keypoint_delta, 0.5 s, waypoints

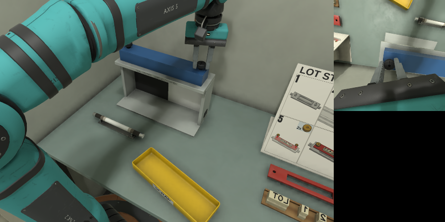R 111 377 597, -1 100 0, -99 -1 10, 27. Camera 627, 1 69 72, 100 -2 0

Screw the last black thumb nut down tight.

R501500500492499489506500510
